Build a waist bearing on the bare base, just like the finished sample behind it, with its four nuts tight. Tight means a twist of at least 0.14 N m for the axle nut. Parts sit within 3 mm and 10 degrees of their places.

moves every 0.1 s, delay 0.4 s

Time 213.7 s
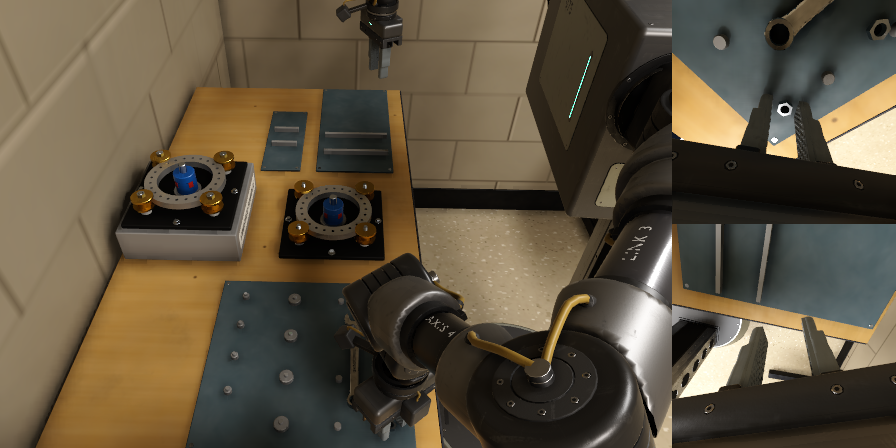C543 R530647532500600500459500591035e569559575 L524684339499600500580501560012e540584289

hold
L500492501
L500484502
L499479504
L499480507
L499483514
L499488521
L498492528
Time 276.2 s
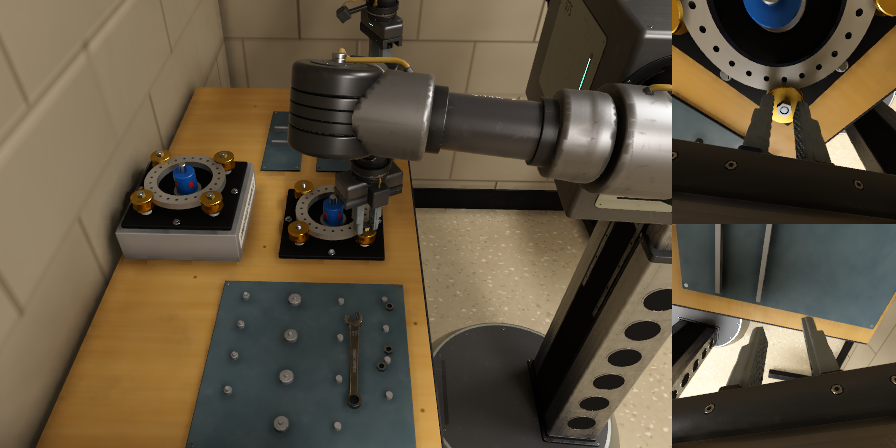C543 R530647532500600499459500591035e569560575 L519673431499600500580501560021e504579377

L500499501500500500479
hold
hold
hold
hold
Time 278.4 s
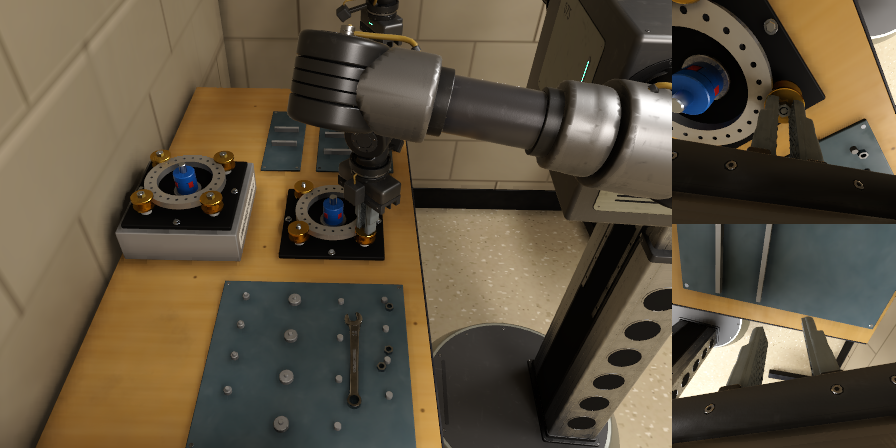C543 R530647532500600499459501591035e569560575 L519673430499600500548501412012e506570381

L499498500500557501500
L499499500499556501500e504488507
L499499500499556501500
L499499500499556501500
L499499500499556500500e504488508
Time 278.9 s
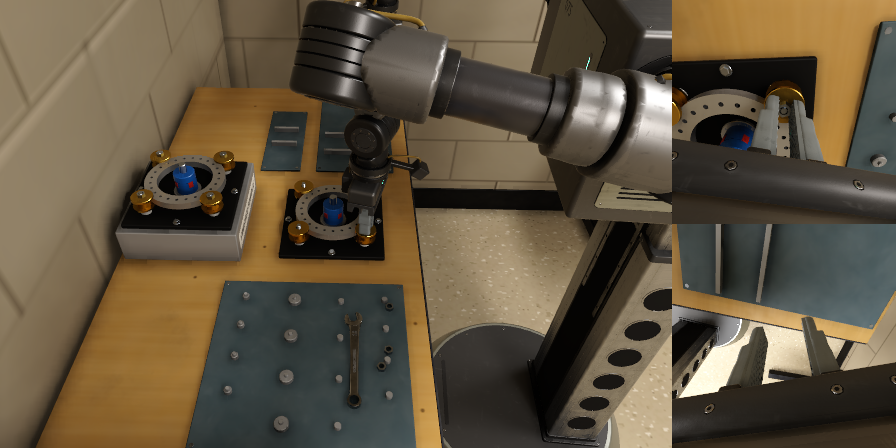C543 R530647532500600500459500591035e569560575 L519673430499600501452500413012e507565384

L499499500500556500500
L500499501500556500500e501497501
L500499501500556501500
L500498500500556501500e501498501
L500498500499557500500e499502498
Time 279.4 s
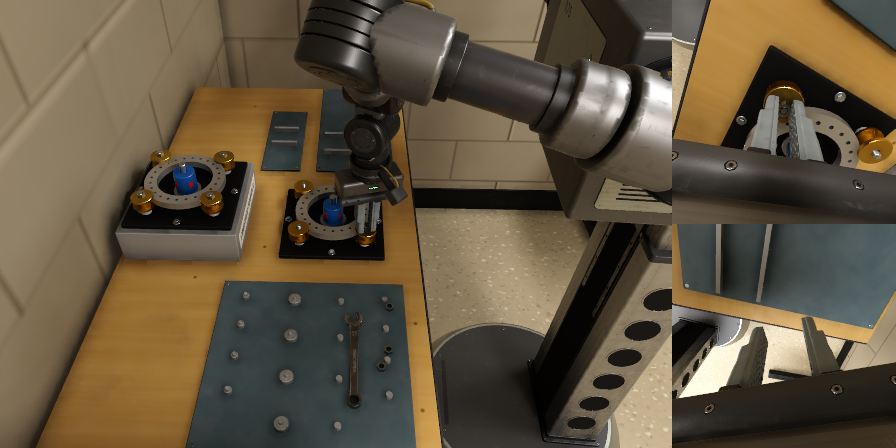C543 R530647532500600500459500591035e569560575 L519673430499600500400499494012e509560387

L500498500499556500500
L500499500499553500500
L500499500500534500500
hold
hold
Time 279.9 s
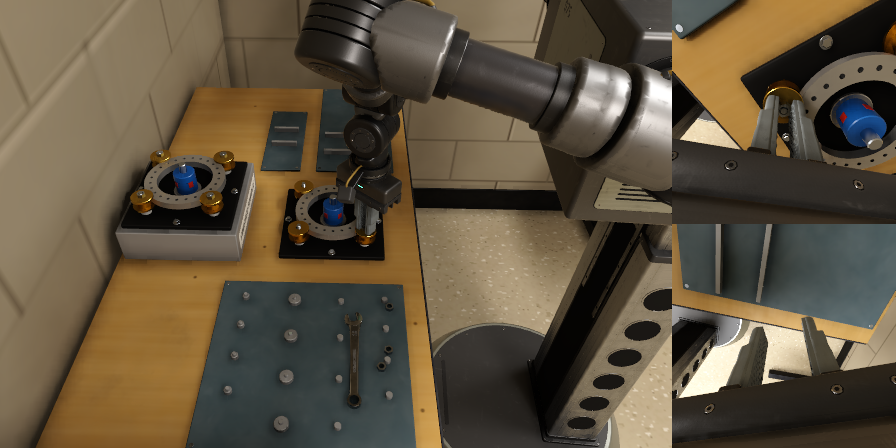C543 R530647532500600499459501591035e569560575 L519673430499600500442499581012e509561387

L501498500500500500500
hold
L501498500500500500515
L501498500500500500509
hold
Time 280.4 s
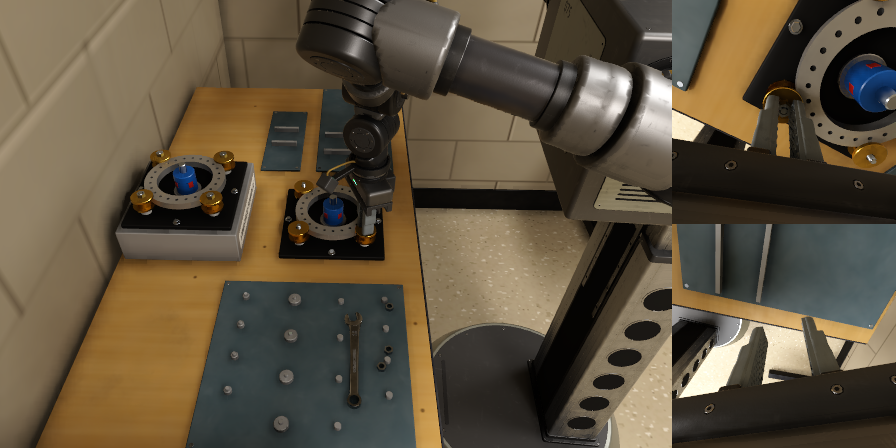C543 R530647532500600499459500591035e569560575 L519673430499600500469499595012e509559388

L500499500
L500500500500488500500
L500501500500467500500
L500501499501451500500
L500500499501444500500e496509493
L499499499501443500500
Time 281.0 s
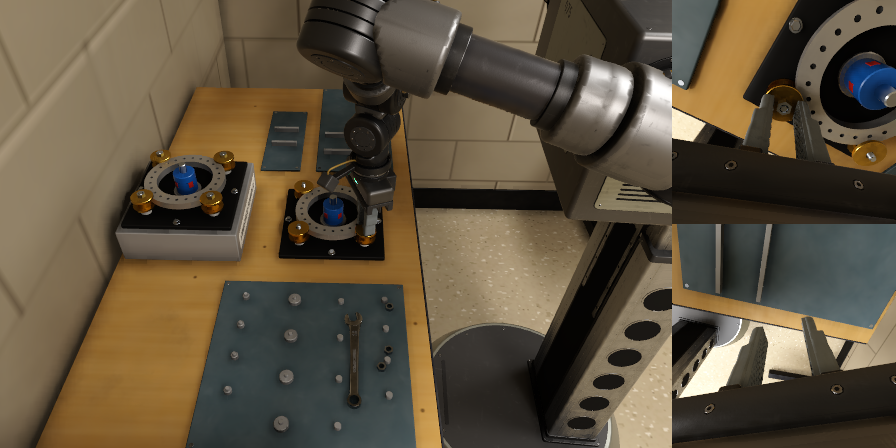C543 R530647532500600499459500591035e569560575 L519673430499600500467500594021e509559388

L500500500500444500500
L500501500500444500500
L500500500500444500500e498508495
L500500500501444500500
L501499500501445500500
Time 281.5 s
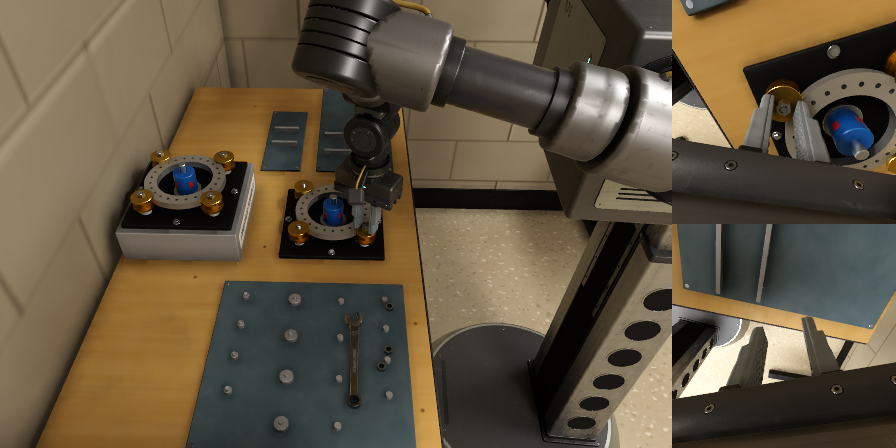C543 R530647532500600500459500591035e569560575 L519673430499600501406499534021e507564384

L501499499501444500500
L500500499500444500500e498508496
L499500500500444500500
L500500501500444500500
L501500500501443500500
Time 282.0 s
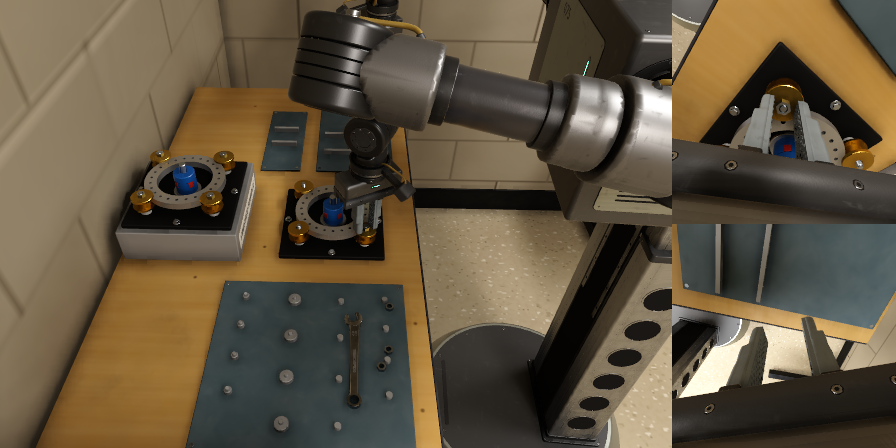C543 R530647532500600499459500591035e569560575 L519673430499600501421500439021e506570381

L500500499501444500500e498508496
L500500499501444500500
L500500500500444500500
L501501500500444499500
L500500500501444500500e499508497
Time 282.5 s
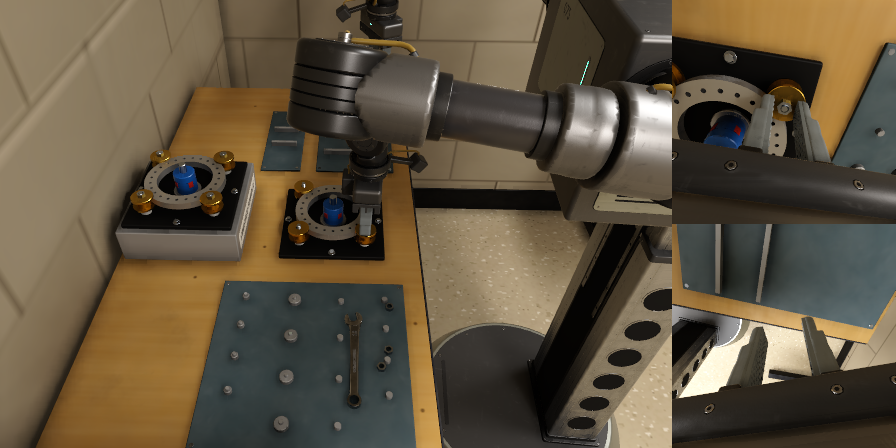C543 R530647532500600499459500591035e569560575 L519673430499600501510501401021e505575379

Re501502500 L500500500501444500500e500501499
L500500500501444500500e501495502
L501501500500444499500
L500498500500444500500
L500500500501444500500e500498500
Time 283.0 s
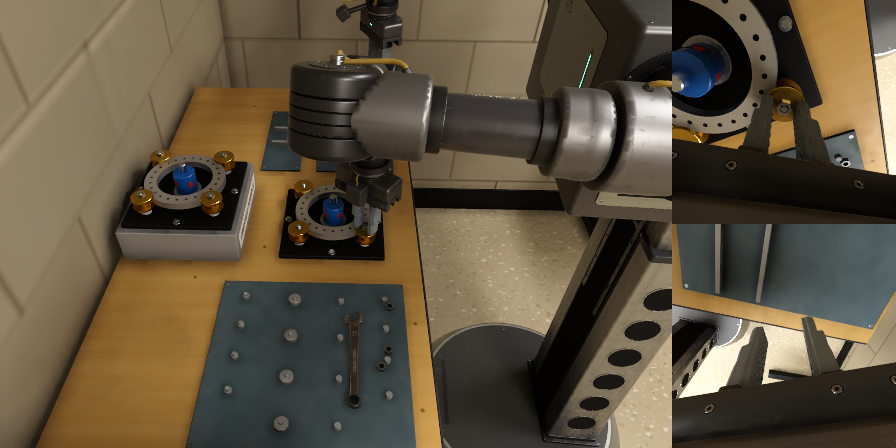C543 R530646532500600499459501591035e568559575 L519673430499600500589501455021e504578377

L500501499501444500500e500494502
L500500500501456500500
L500500500500477500500
L500501500
hold
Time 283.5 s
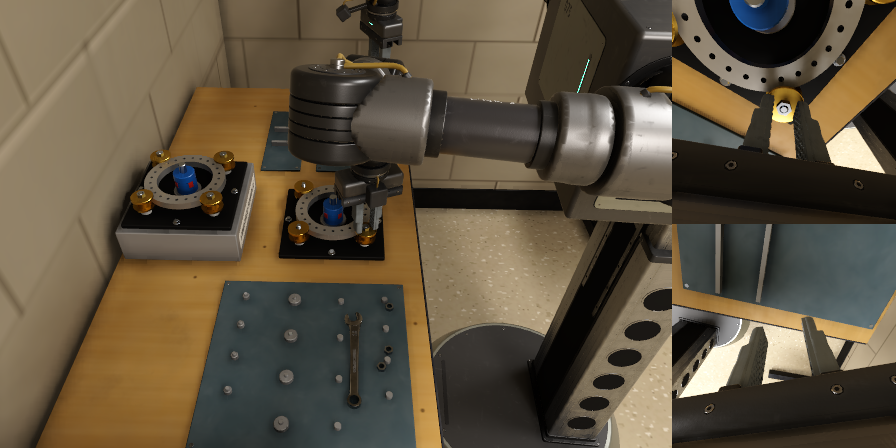C543 R530647532500600499459500591035e569560575 L519673430499600500586501551021e505578378

hold
L500500500500500500479
hold
hold
L500500499
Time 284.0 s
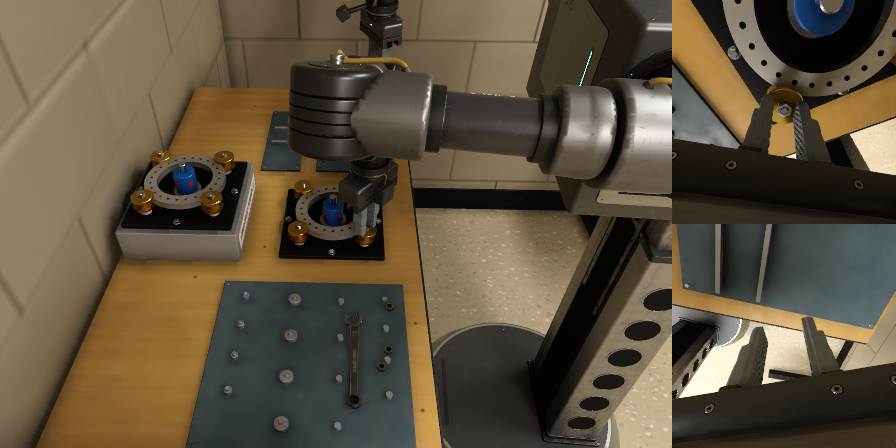C543 R530647532500600499459500591035e569559575 L519673430499600500567501575021e505578378

hold
hold
L500500499500522500500
L500500499500545500500
L500500499499556500500e501490504
L500500499499557500500
